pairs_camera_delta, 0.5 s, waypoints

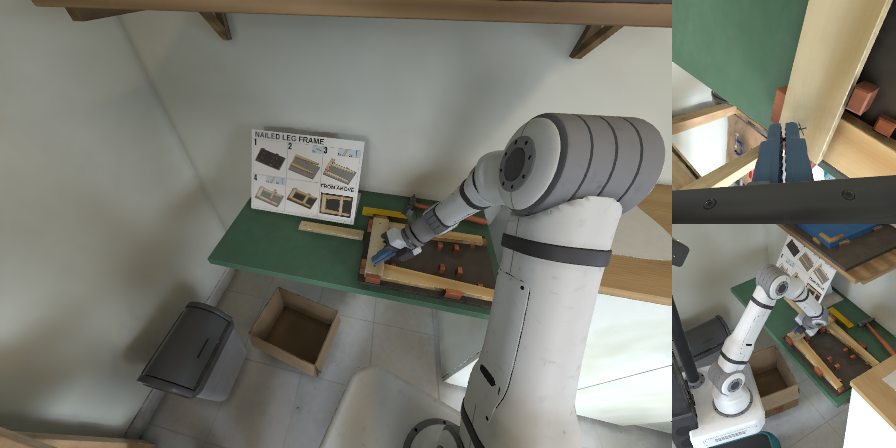R 124 107 741, -62 54 56, 77 33 54, 3. Base. Head 29 47. Camera 1508, 0 -68 -73

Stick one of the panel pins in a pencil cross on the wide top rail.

position x=-4 y=+9 z=+8 rotation rx=-0.3 ry=+0.2 rz=-0.3 grip=-3 | base forward=+0 left=+0 turn_left=+0.0 | head pan=+0.1 tilt=+0.0
